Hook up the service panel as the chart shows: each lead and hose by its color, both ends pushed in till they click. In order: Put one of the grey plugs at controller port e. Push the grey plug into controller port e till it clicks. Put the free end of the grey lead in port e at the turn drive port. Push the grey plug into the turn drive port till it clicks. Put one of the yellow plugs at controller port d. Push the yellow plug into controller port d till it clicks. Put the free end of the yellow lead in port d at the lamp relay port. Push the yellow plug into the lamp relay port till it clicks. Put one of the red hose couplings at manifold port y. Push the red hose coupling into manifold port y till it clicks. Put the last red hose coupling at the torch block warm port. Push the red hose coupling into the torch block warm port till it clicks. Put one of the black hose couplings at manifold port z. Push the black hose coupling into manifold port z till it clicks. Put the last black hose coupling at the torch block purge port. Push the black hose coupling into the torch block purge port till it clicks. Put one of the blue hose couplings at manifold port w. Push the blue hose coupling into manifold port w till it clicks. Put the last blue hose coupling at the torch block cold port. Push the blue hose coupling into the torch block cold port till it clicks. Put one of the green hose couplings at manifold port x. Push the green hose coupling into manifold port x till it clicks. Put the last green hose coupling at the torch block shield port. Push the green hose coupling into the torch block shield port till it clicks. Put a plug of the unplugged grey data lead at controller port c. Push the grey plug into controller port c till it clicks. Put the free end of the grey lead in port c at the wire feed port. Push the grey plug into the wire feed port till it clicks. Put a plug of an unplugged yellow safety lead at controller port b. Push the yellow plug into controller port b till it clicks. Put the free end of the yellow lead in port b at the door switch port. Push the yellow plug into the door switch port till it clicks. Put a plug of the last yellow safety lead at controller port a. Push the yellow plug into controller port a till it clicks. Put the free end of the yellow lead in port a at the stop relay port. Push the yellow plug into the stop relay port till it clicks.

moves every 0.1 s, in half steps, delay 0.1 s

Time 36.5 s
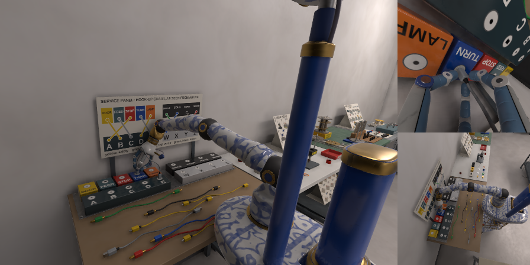C517 R428628504458586471432449447024t500478647i519511646m488511645e515559471

R520466513i499500500m486502502
R533452522m487502502
R543448533
R547448541m487501502
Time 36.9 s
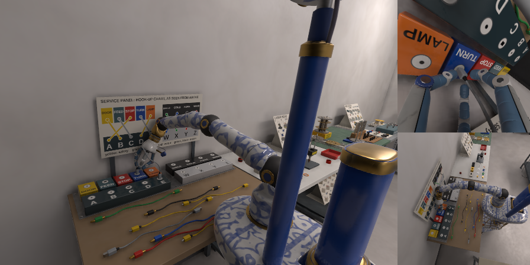C517 R433622506459586470432449447026t500478647i519511647m485511646e519553472

R553446543494504498500m485500502
R555444539492510497500
R561436531489518495500m486499501
R572430519483528493500
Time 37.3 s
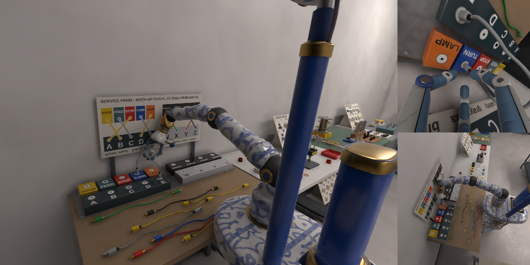C517 R444611513458586470429449451029t500478647i519511647m480512647e528543474

R587434496476538489500
R602442477471544486500m504500500
R615448464468550486500m510500499
R622454458467552485500m510499499
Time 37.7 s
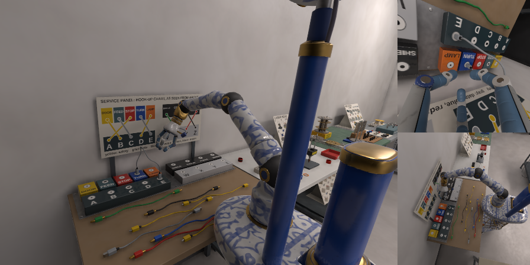C517 R464598511455584468416449483033t500478647i519511647m473511647e545523469

R625456456465552484500
R620460457465552484500
R613468457463552483500
R597480459463552483500m501500500
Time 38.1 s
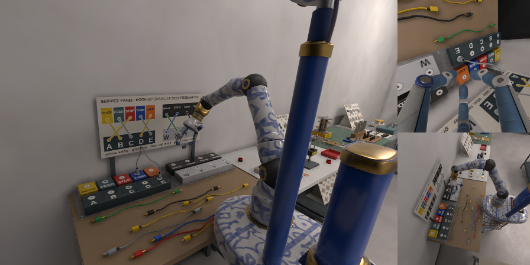C517 R489589501451580467414459530028t500478647i519511647m481510647e560506456

R569500462462552482500
R543518464462550482500
R525534466463550483500
R517540468463550483500
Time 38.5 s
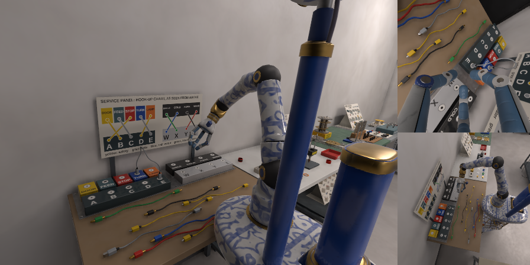C517 R502590493447577466430483569027t500478647i519511647m481511647e563502449

R513542466462550482500
R512544467461548483500
R511542469462548484500
R512542467462548482500
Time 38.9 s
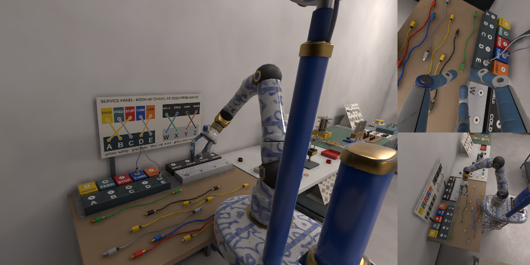C517 R505599486443574464461514591027t500478647i519511647m481511647e563502449

R512540467462546482500
R511542469462548482500
R511542469462548482500
R512542467461546483500
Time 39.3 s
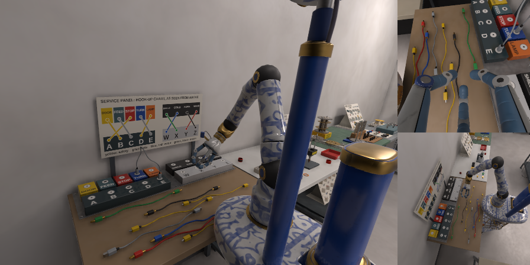C517 R507608479439571465499544590027t500478647i519511647m481511647e563503451

R512542467459544482500
R511542469459544482500
R511544469460544481500
R509544468462542482500
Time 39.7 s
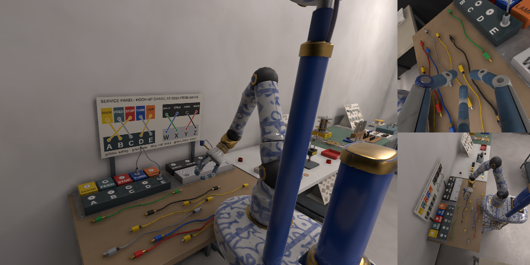C517 R509618472436568464534567567027t500478647i519511647m481511647e562506455

R502548472465538484500
R497550479470530487500
R494544487481520492500
R493530493492510494500
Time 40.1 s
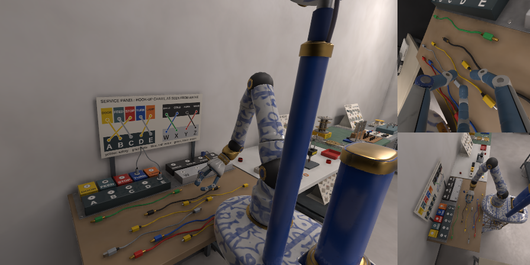C517 R509628466434566464555575537027t500478647i519511647m481511647e560512463

R496516495497504498500
R498504499498502499500
hold
hold
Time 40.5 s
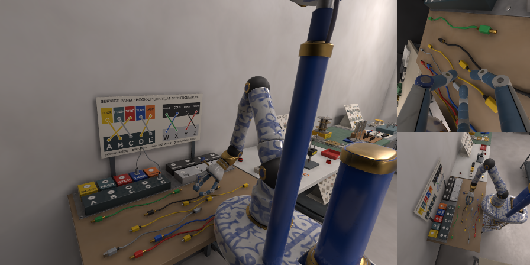C517 R508631466434566465557575533027t500478647i519511647m481511647e559513464

R493506496499498502500
R487512491498498503500
R477522484496496507500
R468528479496494509500
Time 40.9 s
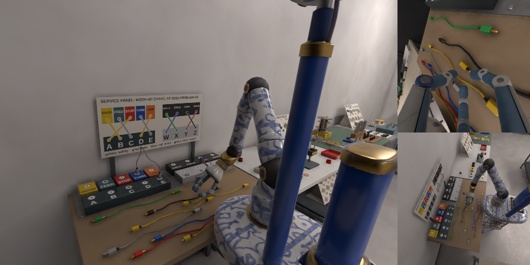C517 R506633464433564463556577532027t500478647i519511647m481511647e558516468

R467530481497496508500
R472530481497498505500
R477526484
R482520488499500502500
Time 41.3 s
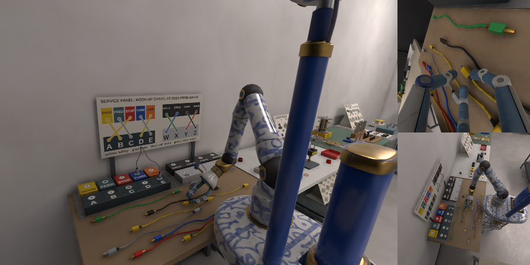C517 R499640460431560459551580532027t500478647i519511647m481511647e555524474

R488512492
R493506496
R495504497
Ri501502501
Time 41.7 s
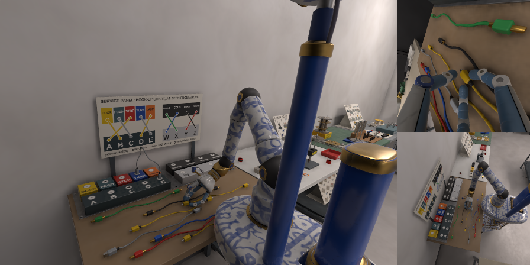C517 R497642459431559459550580532026t500478647i518509646m481510646e554525475

Ri501503501m500501500
hold
Rt500504499i499501501m503500500
R497504498t500506500i497500501m504499501
R497506498t500506500i496499501
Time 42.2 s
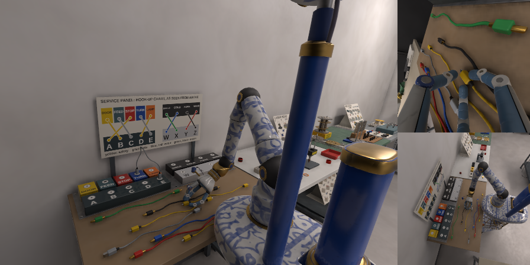C517 R497642459431560459550580532022t500481647i517508646m482509647e554525475

R498506499t500505500i495499500m505498500
Rt500506499i495500500m506498499
R498504499t500506500i494500500m507498499
R498504499t500505500i494500500m506499499
